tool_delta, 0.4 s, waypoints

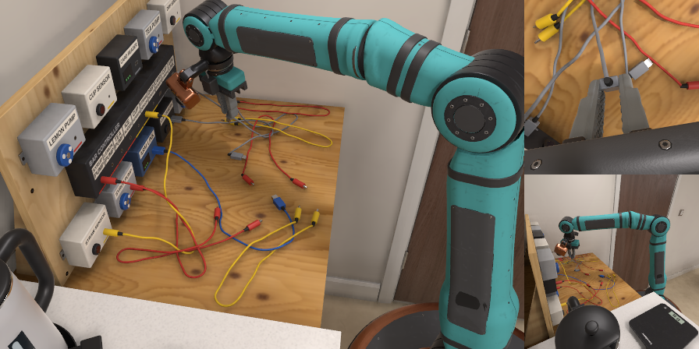R -82 623 970, 12 98 12, 70 0 -71, 16. Camera 738, -1 65 76, 100 1 0

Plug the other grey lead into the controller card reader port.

R492505466500455538484
